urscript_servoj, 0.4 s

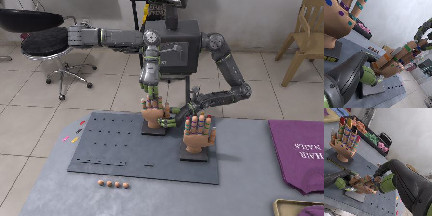R joints 128 32 -94 123 -96 91 -86, 407 -77 251, 9 -2 -100, 99 -8 9, 10, tips 15 33 123, 24 56 125, 5 61 125, -10 43 56, -22 42 51. L joints 27 34 -49 123 37 -26 93, 410 -58 103, -9 -99 -15, -100 9 -1, 22, tips 15 -29 124, 24 -66 126, 7 -66 125, -11 -43 56, -22 -41 51. Torso joints 330. Base. Camera 1028 -11 871, -66 -4 -75, -2 100 -4
servoj([2.2366, 0.5664, -1.6350, 2.1452, -1.6739, 1.5820, -1.5057]) # right
rq_move(228) # right
set_thumb([0.015, 0.033, 0.123]) # right
set_index([0.024, 0.056, 0.125]) # right
set_middle([0.005, 0.061, 0.125]) # right
set_ring([-0.010, 0.043, 0.056]) # right
set_little([-0.022, 0.042, 0.051]) # right
servoj([0.4782, 0.6011, -0.8617, 2.1395, 0.6434, -0.4477, 1.6169]) # left
rq_move(197) # left
set_thumb([0.015, -0.029, 0.124]) # left
set_index([0.024, -0.066, 0.126]) # left
set_middle([0.007, -0.066, 0.125]) # left
set_ring([-0.011, -0.043, 0.056]) # left
set_little([-0.022, -0.041, 0.051]) # left
set_torso([0.330])
set_base([0.000, 0.000, 0.0000])

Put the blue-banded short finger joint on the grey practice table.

servoj([2.2649, 0.5628, -1.6053, 2.0960, -1.6271, 1.6053, -1.5564]) # right
rq_move(255) # right
set_thumb([0.015, 0.047, 0.120]) # right
set_index([0.022, 0.051, 0.123]) # right
set_middle([0.005, 0.050, 0.121]) # right
set_ring([-0.011, 0.043, 0.056]) # right
set_little([-0.021, 0.041, 0.052]) # right
servoj([0.4773, 0.6020, -0.8661, 2.1357, 0.6440, -0.4456, 1.6131]) # left
rq_move(237) # left
set_thumb([0.016, -0.057, 0.113]) # left
set_index([0.022, -0.049, 0.120]) # left
set_middle([0.006, -0.050, 0.118]) # left
set_base([0.000, 0.000, 0.0002])
